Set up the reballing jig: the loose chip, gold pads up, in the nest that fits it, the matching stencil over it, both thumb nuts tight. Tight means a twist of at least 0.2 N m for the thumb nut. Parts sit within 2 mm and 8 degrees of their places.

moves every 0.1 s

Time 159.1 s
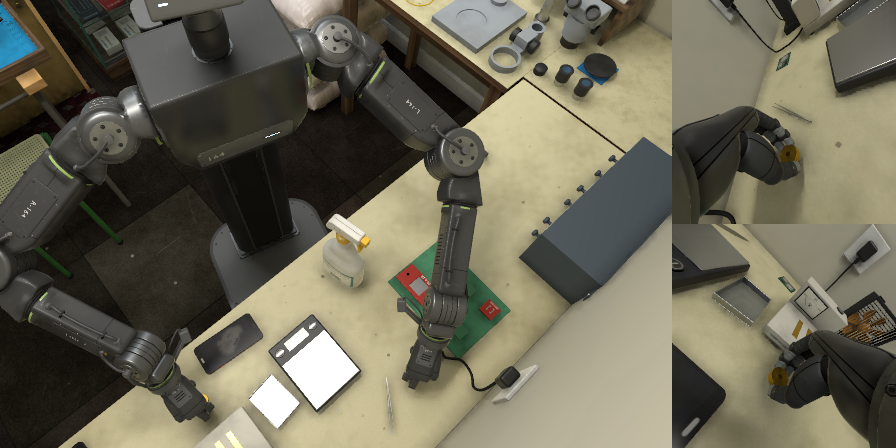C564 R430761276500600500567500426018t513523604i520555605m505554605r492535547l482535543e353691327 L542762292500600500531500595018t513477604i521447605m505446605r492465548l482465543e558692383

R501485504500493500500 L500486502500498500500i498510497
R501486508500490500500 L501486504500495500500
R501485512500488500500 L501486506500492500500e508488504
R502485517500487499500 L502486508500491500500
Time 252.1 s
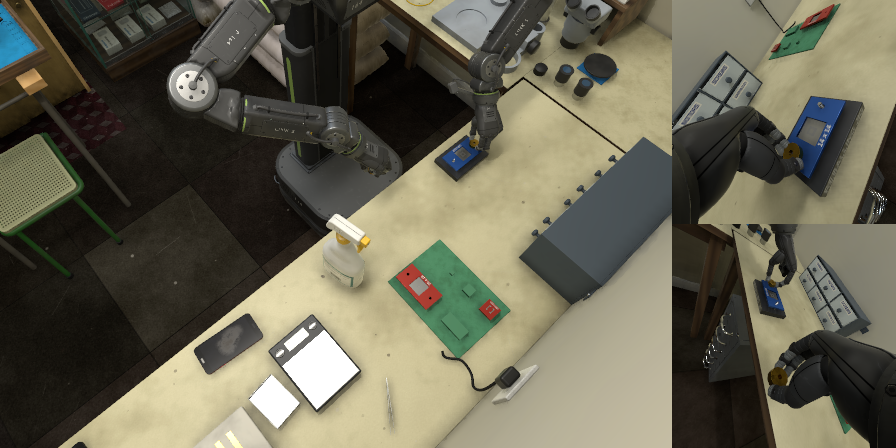C564 R524747410500600500600500494018t513523604i520554605m505553605r491536547l482535543e430678410 L594758437501600500478500598016t518477604i514446605m505450604r492464547l482465543e625670509

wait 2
Li503522491m500511495
hold
Lt494470487i503517493m500509496
Lt496490497i503507498m501503499
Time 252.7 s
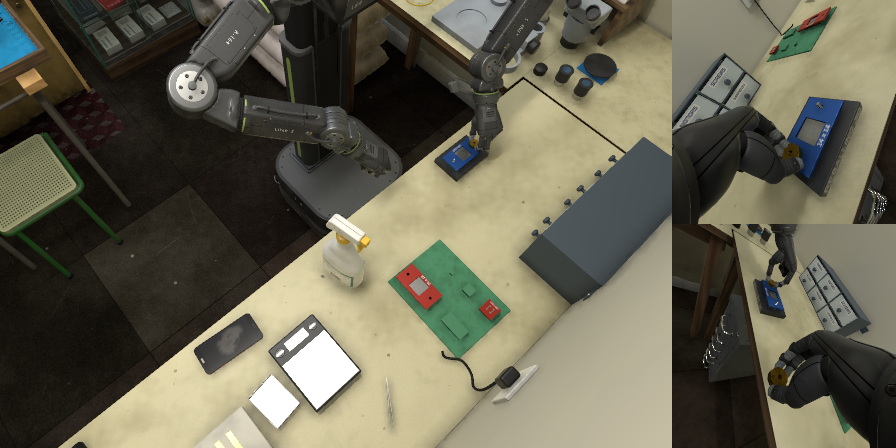C564 R524747409500600500600500494018t513523604i520554605m505553605r491536547l482535543e430678410 L594758437500600500480500598016t518476604i514446605m504450604r492464547l482465543e625670509

L497501499t500501500i500499500m501499500
Lt500501500i499499500m501498500
Lt499501500i498498500m501497500
Lt499501500i499498500m501496501
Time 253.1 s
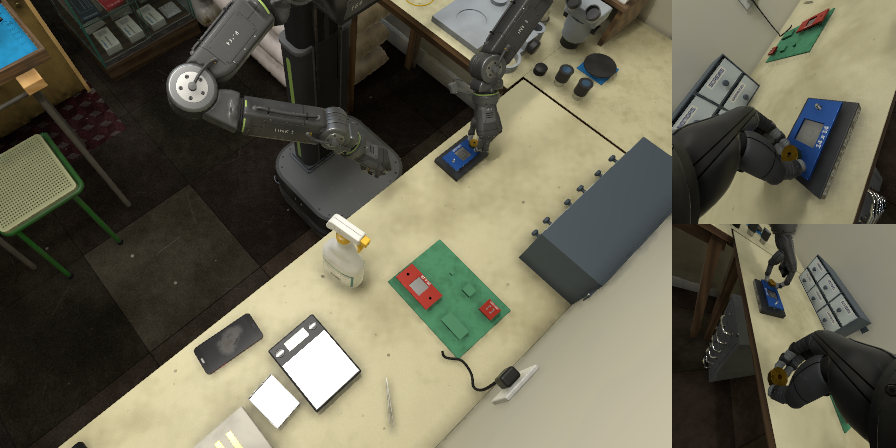C564 R524747409500600500600500494018t513523604i520554605m505553605r491536547l482535543e430678410 L593758436500600500481500598021t519480604i514444605m504448604r492464547l482465543e625670509

Lt498505499i499494500m500492500r500501501l500500501
Lt496509499i502490500m501487500r500500503l500501503
Lt495507500i504492500m501489500r500501504
Lt496503501i503497500m501494501r500503504l501501504
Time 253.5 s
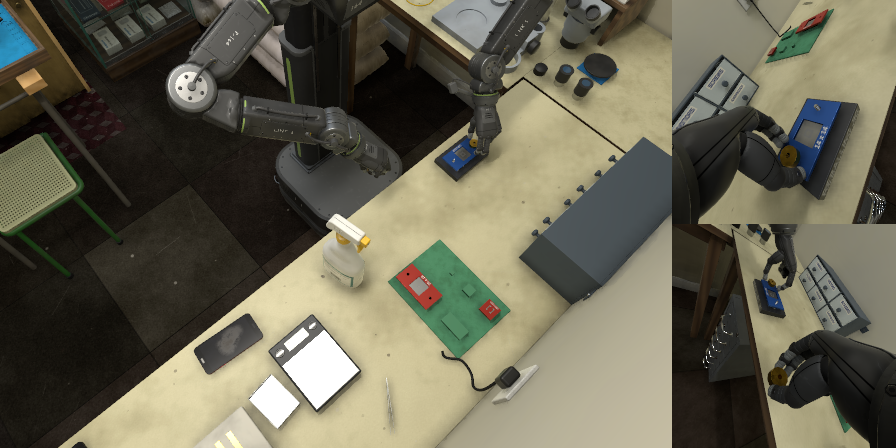C564 R524747409500600500600500494018t513523604i520554605m505553605r491536547l482535543e430678410 L593758436500600500481500598039t515487604i517435605m505436604r492464550l482466546e625670509

L500499501t497500501i502500500r500502504
Li502501500r500501504l500501503
Lt499499500i502500500l500501502
Li502500500r500500502
Ll500500501
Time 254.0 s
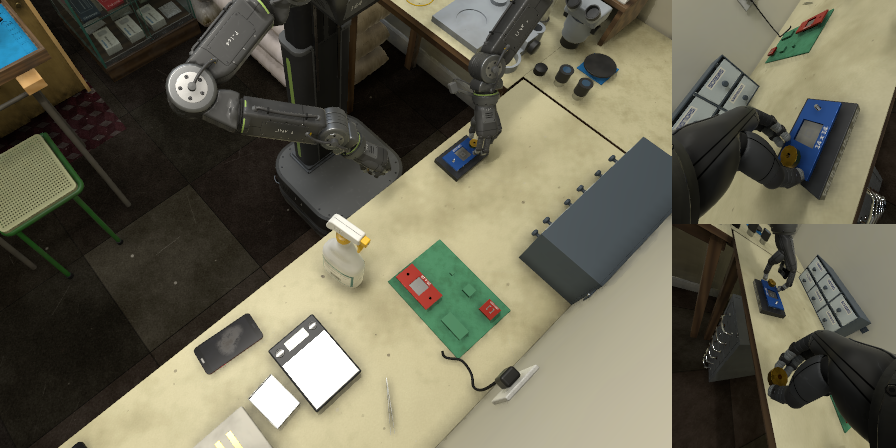C564 R524747409500600500600500494018t513523604i520554605m505553605r491536547l482535543e430678410 L593758436500600500481500598038t513486605i519435605m505436605r492466555l482467549e625670509

hold
L500499501
L500495501
L500489501
L500485502
R501499502 L500484503499500499500
